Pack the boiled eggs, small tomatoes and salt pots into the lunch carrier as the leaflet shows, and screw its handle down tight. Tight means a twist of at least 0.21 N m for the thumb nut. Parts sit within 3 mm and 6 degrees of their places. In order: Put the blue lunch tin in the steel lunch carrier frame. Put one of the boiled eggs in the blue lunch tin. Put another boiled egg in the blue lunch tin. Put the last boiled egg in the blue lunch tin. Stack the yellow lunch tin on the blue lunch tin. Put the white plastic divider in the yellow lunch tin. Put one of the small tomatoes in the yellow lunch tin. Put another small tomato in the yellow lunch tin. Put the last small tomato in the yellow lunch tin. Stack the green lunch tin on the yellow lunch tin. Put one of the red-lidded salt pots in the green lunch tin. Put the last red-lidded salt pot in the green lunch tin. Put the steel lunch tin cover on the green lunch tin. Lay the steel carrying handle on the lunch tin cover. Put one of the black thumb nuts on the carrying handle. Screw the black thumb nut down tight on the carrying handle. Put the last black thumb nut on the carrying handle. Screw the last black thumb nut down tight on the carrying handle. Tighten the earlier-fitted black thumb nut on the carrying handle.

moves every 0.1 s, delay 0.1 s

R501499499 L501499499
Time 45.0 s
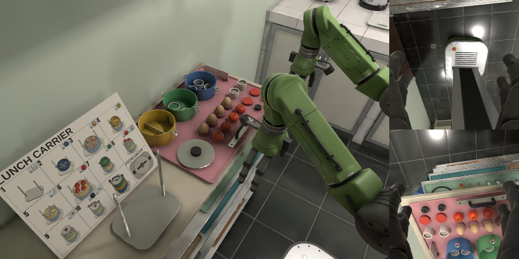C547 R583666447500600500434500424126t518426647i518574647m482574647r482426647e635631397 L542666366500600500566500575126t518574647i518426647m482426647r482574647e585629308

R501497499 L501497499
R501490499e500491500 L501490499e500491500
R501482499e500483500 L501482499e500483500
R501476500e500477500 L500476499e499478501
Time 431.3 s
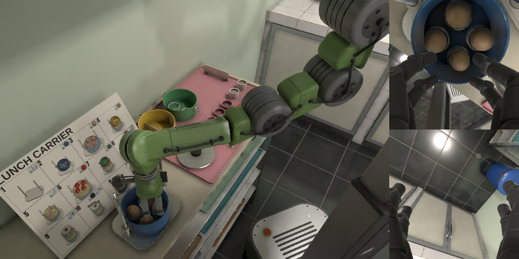C547 R684670521499600500400499505126t518426647i518574647m482574647r482426647e672625447 L465695356502600504486496599052t518535647i518466647m482467647r482533646e538625377

L480498504
L485498504498499501500
L492498502498499501500
hold
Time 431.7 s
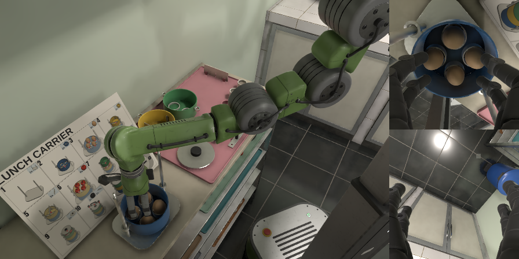C547 R683670521499600500400499505126t518426647i518574647m482574647r482426647e672625447 L457694357501600501485499599070t518543647i518457647m482458647r482542646e530623376

hold
hold
L500499490t500494500i500505500m500505500r500494500
L501498483501500501500t500489500i500511500m500511500r500489500
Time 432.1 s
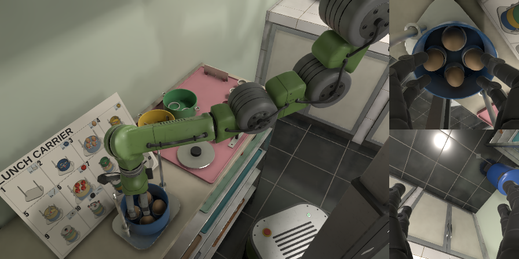C547 R683670521499600500400499505126t518426647i518574647m482574647r482426647e672625447 L456694357501600500485500599070t518543647i518457647m482458647r482542646e530623377

L509498488t500488500i500512500m500512500r500488500
L520499500500499500500t500488500i500512500m500512500r500488500
L527500507t500497499i500504499m500504499r500496499
L528499509499499499500t500493498i500510498m500510498r500490498
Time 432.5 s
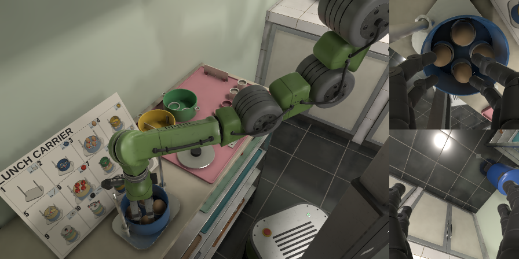C547 R683669521500600500400500505126t518426647i518574647m482574647r482426647e672625447 L461694354500600500484500599043t518529647i518470647m482470647r482529647e533624376

L527501508t500498500i500504500m500503500r500497500
L525502508t500497500i500504500m500504500r500497500
L518506507t500500501i500499501m500499501r500501501
L511509506500499498500
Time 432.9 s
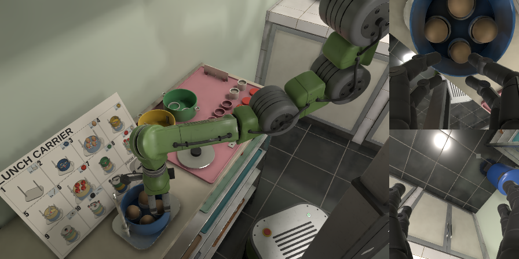C547 R684670521499600500400499505126t518426647i518574647m482574647r482426647e672625447 L472695358501600500483500599035t518526646i518475646m482475646r482525646e544627379

L505512505
L501514505
L500513504
L501510502
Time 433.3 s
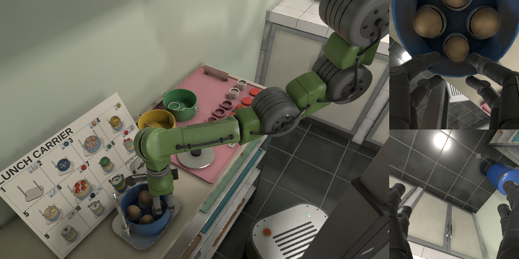C547 R683670521499600500400499505126t518426647i518574647m482574647r482426647e672625447 L473700360503600500482501598036t518526647i518474647m482474647r482526646e546629380

L501505500
hold
hold
hold
L501503500501501501500
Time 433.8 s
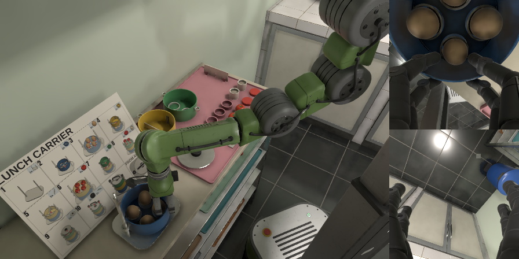C547 R683670521499600500400499505126t518426647i518574647m482574647r482426647e672625447 L473702360503600500482501598036t518526647i518474647m482474647r482526646e545630381

L501506500
L501507500
L501505500
L501503500
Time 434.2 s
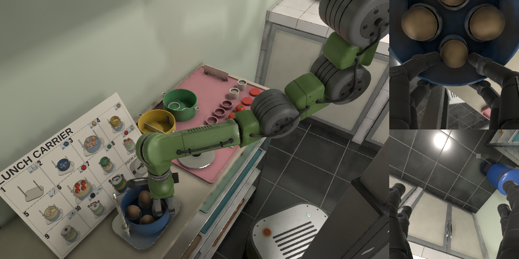C547 R683670521499600500400499505126t518426647i518574647m482574647r482426647e672625447 L473705361502600501483500599036t518526647i518474647m482474647r482526646e546631381

hold
hold
L501500499499500500500
hold
L501499499
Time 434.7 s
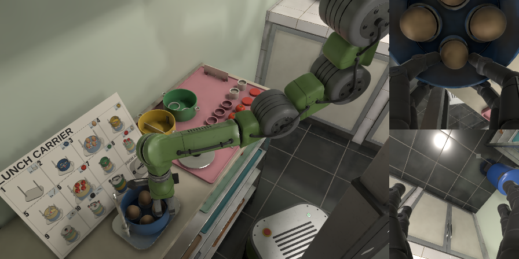C547 R683670521499600500400499505126t518426647i518574647m482574647r482426647e672625447 L473705361502600500483501599036t518526647i518474647m482474647r482526646e546631381

hold
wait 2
Lt500498500i500503500m500503500r500498500
Lt500494499i500508498m500508498r500493499
Lt500495500i500505500m500505500r500496500
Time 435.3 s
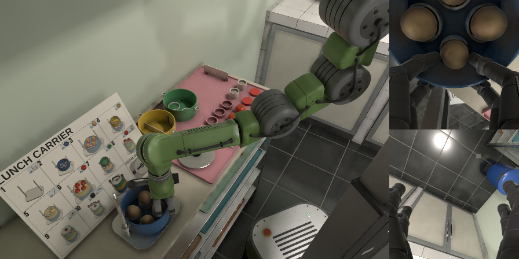C547 R683670521499600500400499505126t518426647i518574647m482574647r482426647e672625447 L473705360502600499483501599035t518525647i518474647m482475647r482526646e546631381

Lt500501500i500499500m500508500r500492500
Lt500499500i500501500m500500501r500499501
Lt500492497i500512496m500509497r500491497
Lt500484494i500522492m500517492r500483492
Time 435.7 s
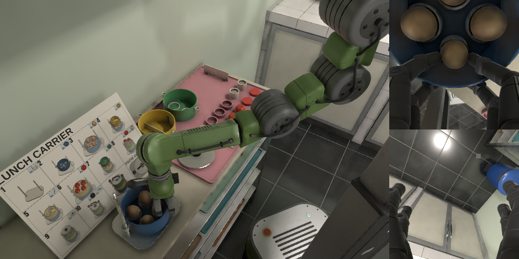C547 R683670521499600500400499505126t518426647i518574647m482574647r482426647e672625447 L473705360502600499483501599032t518524647i518476647m482482646r482519646e546631381

Lt500481492i500527489m500522489r500478489
Lm500515493r500485493
Lt500481493i500527489m500510495r500490496
Lt500487497i500519494m500503500r500498501
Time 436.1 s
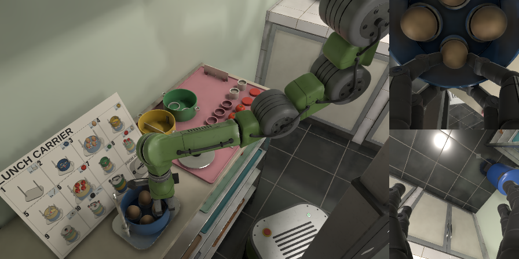C547 R683670521499600500400499505126t518426647i518574647m482574647r482426647e672625447 L473705360502600499483501599027t518521645i518479646m482494641r482506640e546631381

Lr500498500
Lt500487496
hold
L501498499
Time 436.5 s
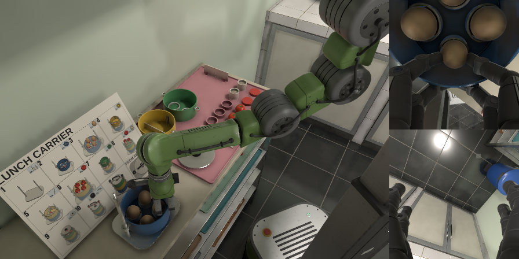C547 R684670521499600500400499505126t518426647i518574647m482574647r482426647e672625447 L473705360502600499483501599027t518521647i518478646m482494642r482507642e546631381

L501497499501500500500
L501497498502501500500t500489496i500515495m500499500r500501500
L500498498503502501500
L500500498504503501500
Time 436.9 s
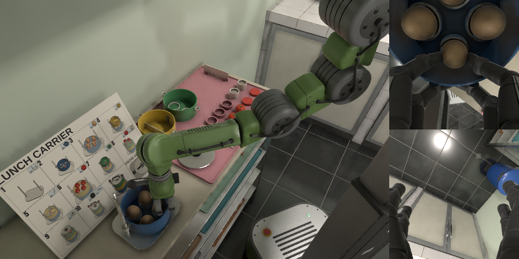C547 R683670521499600500400499505126t518426647i518574647m482574647r482426647e672625447 L473705360502600501483500599027t518521647i518478646m482494642r482507642e546631380

L501501498m500501500r500499500
Lt500487496i500518494m500503499r500496499
Lt500486495i500519493m500504498r500495498
Lt500489497i500515495m500501500r500499500
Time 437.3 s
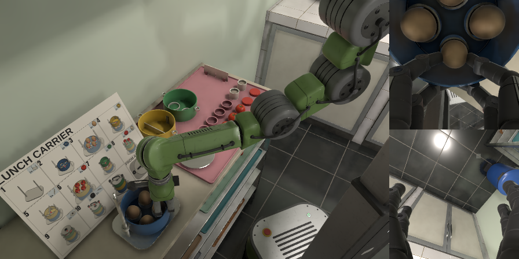C547 R683670521499600500400499505126t518426647i518574647m482574647r482426647e672625447 L473705360501600504486496599027t518521647i518478646m482493642r482507642e546631380

Lt500492497i500513496m500498501r500503501
L501500500501501500500t500493498i500511497m500496502r500504502
Lt500493498i500510497m500495502r500505502
Lt500494498i500509497
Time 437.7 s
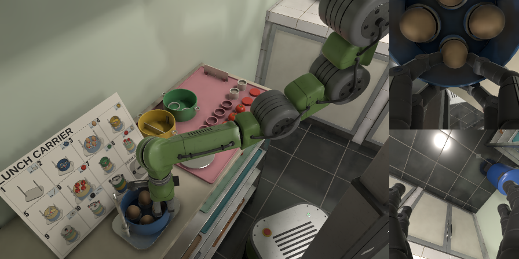C547 R683670521499600500400499505126t518426647i518574647m482574647r482426647e672625447 L473705360501600505487495599028t518522647i518478647m482491643r482510643e546631380

Li500508498m500496501r500503501
Lr500503501
Lt500494498i500507498
Lt500495498
Lm500499500
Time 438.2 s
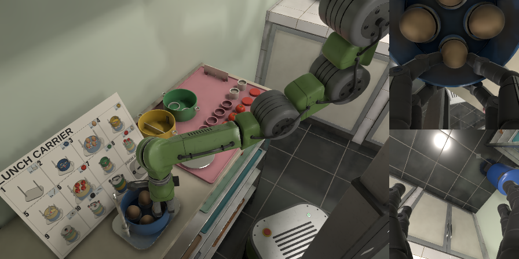C547 R683670521499600500400499505126t518426647i518574647m482574647r482426647e672625447 L473705360501600505487495599028t518522647i518478647m482487644r482514645e545631379

hold
Lt500498499i500504499
L500499499t500500501i500500501m500501500
Lt500501500i500499500m500499500r500501500
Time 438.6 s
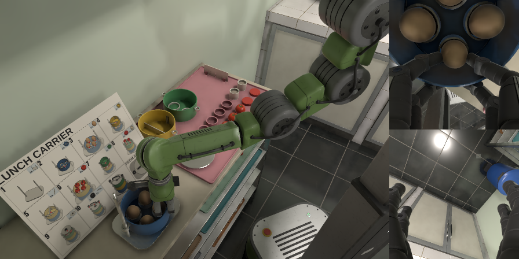C547 R683670521499600500400499505126t518426647i518574647m482574647r482426647e672625447 L473705360501600505487495599029t518522646i518477647m482486644r482514645e545631379

Lt500501500i500498500m500498500r500502500
L501500500t500502499i500498499m500497500r500503500
Lt500503500i500497500m500497500r500504500
Lm500497500
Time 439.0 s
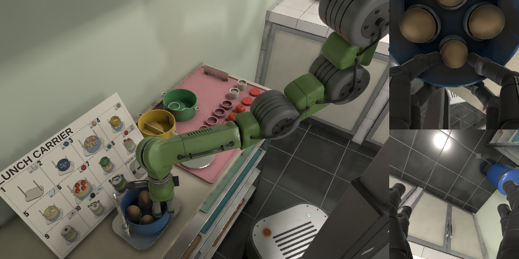C547 R683670521499600500400499505126t518426647i518574647m482574647r482426647e672625447 L473705360501600505487495599033t518524646i518475647m482484644r482516645e545631379

Lt500501500i500499500m500494501r500506501
Lt500499500i500501500m500493502r500506501
Lt500499500m500494502
Lm500496501r500504501
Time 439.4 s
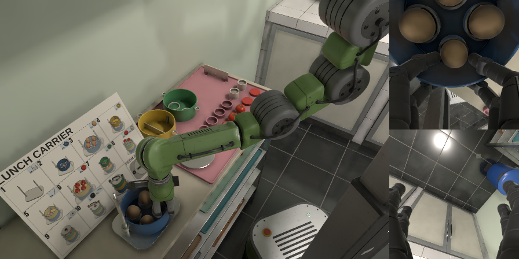C547 R683670521499600500400499505126t518426647i518574647m482574647r482426647e672625447 L473705360501600505487495599035t518525647i518474647m482478646r482522646e545631379

hold
Lm500498500
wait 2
L501494499
L501489499
L501484498
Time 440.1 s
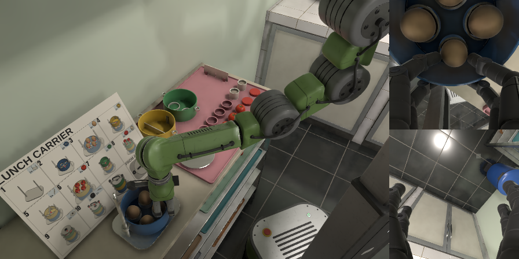C547 R683670521499600500400499505126t518426647i518574647m482574647r482426647e672625447 L473704360501600505487495599034t518525647i518475647m482475646r482525646e545630379

L500481496
L495480493
L489482491t500503500i500497500m500497500r500503500
L481487491t500509500i500492500m500492500r500509500
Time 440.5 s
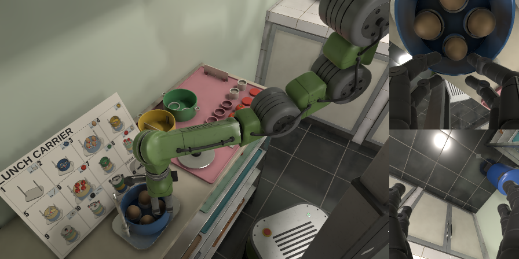C547 R684670521499600500400499505126t518426647i518574647m482574647r482426647e672625447 L472696358501600505487495599034t518525647i518475647m482475646r482525646e545628379

L476493493t500514500i500486500m500487500r500514500
L474498498499499501500t500517500i500483500m500483500r500517500
L476499502497499501500t500517500i500481500m500481500r500518500
L480499504496499501500
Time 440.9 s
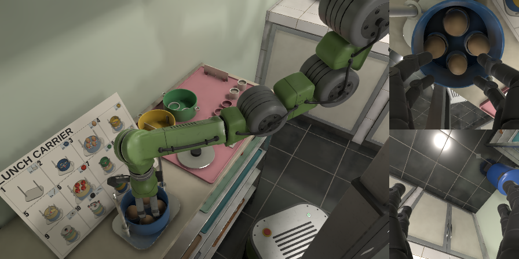C547 R683670521499600500400499505126t518426647i518574647m482574647r482426647e672625447 L462694356501600504486496599065t518541647i518460647m482460647r482540647e536625376

L484498503497499502500r500508500
L492499501498499502500
hold
hold
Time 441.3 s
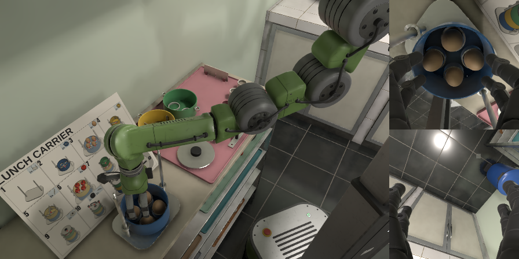C547 R683670521499600500400499505126t518426647i518574647m482574647r482426647e672625447 L456694357500600500485500599084t518550647i518450647m482450647r482550647e530623377

hold
hold
L499498498500494500500
L497497497500487500500
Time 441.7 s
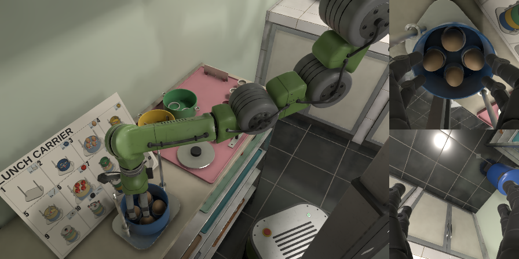C547 R683670521499600500400499505126t518426647i518574647m482574647r482426647e672625447 L456694357500600500484500599084t518550647i518450647m482450647r482550647e531623377

L496497496500484500500
L496496496500484500500
L497496496500484500500
L497496497500484500500
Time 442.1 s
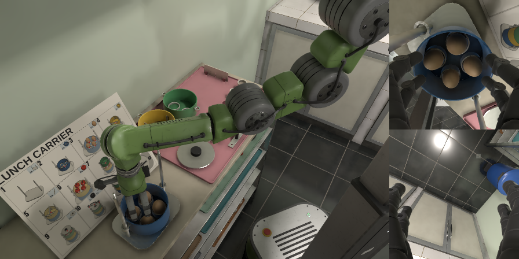C547 R683670521499600500400499505126t518426647i518574647m482574647r482426647e672625447 L454693356500600500463500593084t518550647i518450647m482450647r482550647e529623376

L497496497500484500500
L497496497500484500500
L497496496500486500500
L499498497501489500500
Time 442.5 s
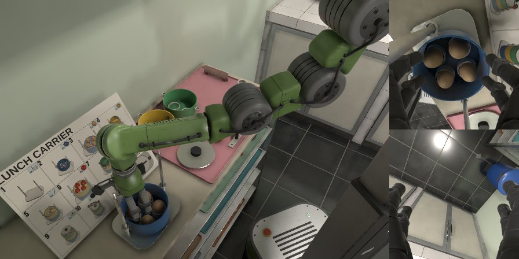C547 R683670521499600500400499505126t518426647i518574647m482574647r482426647e672625447 L452692355500600500442500582084t518550647i518450647m482450647r482550647e527622375

L500499498500493500500
hold
hold
hold
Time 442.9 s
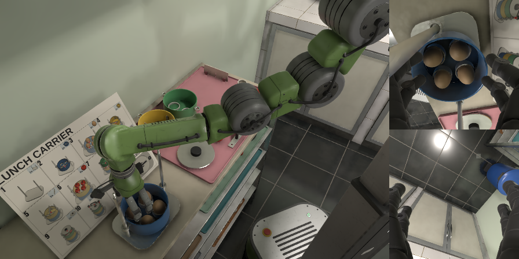C547 R683670521499600500400499505126t518426647i518574647m482574647r482426647e672625447 L452692354501600500436500576084t518550647i518450647m482450647r482550647e526622375

L501484500
L501469500
L503458503
L509457508501501500500t500503500i500498500m500498500r500502500
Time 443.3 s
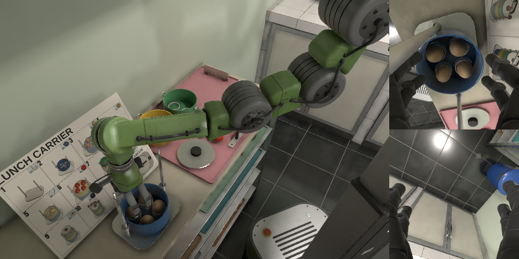C547 R683670521499600500400499505126t518426647i518574647m482574647r482426647e672625447 L452684354500600500436500577084t518550647i518450647m482450647r482550647e526620375

L518462519501503500500t500508500i500492500m500492500r500508500
L528472529500506499500t500513500i500487500m500487500r500513500
L535484537500508499500t500516500i500483500m500483500r500517500
L538493542500508499500t500516500i500482499m500482499r500518499
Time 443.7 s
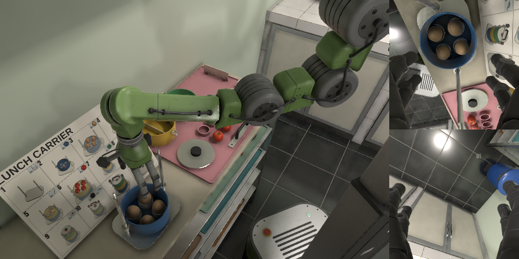C547 R683670521500600500400500505126t518426647i518574647m482574647r482426647e672625447 L460670363499600500440500580104t518560647i518440647m482440647r482560647e533618379

L538500545501508499500t500516497i500482496m500482496r500518496
L536502547501508498500t500516493i500483492m500483492r500517492
L531505550501508498500t500513493
L524507551500508498500
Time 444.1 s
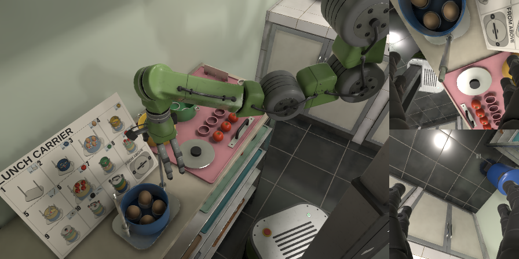C547 R684670521499600500400499505126t518426647i518574647m482574647r482426647e672625447 L474670382500600500450500586126t518581643i518419642m482419642r482581642e549621387

L517511553500509498500t500505497m500497498r500503498
L509514554501509499500t500500499
L498517553501508500500
L488519552501508501500
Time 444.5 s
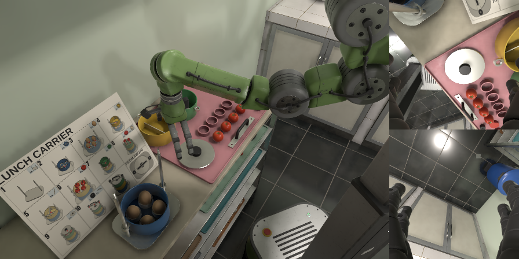C547 R684670521499600500400499505126t518426647i518574647m482574647r482426647e672625447 L480675404501600499460501592126t518587639i518414639m482414639r482586639e555624392

L481519550502508501500
L477519547502507500500
L474519547501507501500
L474520546501507501500
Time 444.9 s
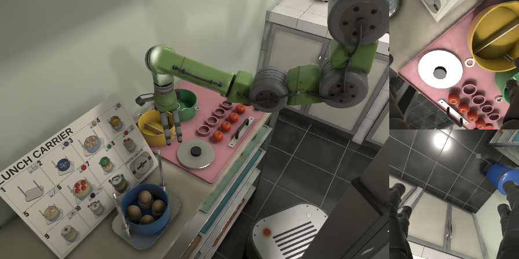C547 R683670521499600500400499505126t518426647i518574647m482574647r482426647e672625447 L471683425502600499470501596126t518586639i518414639m482414639r482586639e545626399

L477518542501506501500
L481514535502505501500
L486510527502504502500
L490507519501503502500
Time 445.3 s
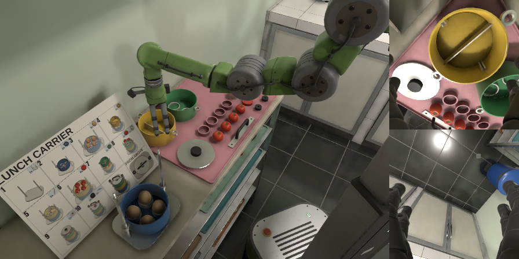C547 R683670521499600500400499505126t518426647i518574647m482574647r482426647e672625447 L462691441502600499478501598126t518586639i518414639m482414639r482586639e532624409

L495504510
hold
hold
hold
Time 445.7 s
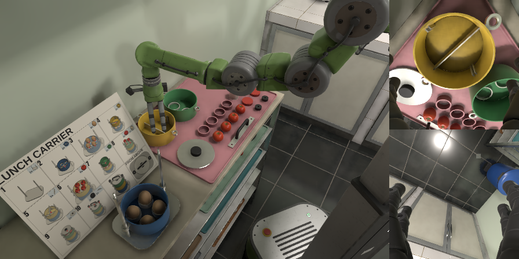C547 R683670521499600500400499505126t518426647i518574647m482574647r482426647e672625447 L460692445501600500480500598126t518586639i518414639m482414639r482586639e529623412

hold
L500510500
L500520500
L500525500
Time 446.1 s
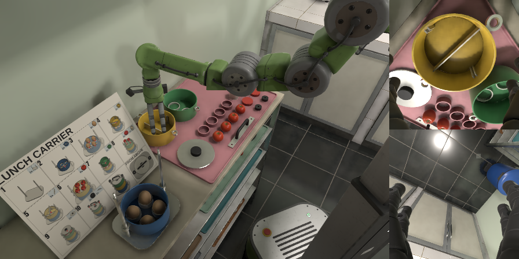C547 R684670521499600500400499505126t518426647i518574647m482574647r482426647e672625447 L460695445500600500480500598126t518586639i518414639m482414639r482586639e529623412

L499523499
L499518499
L501512499
L501505499
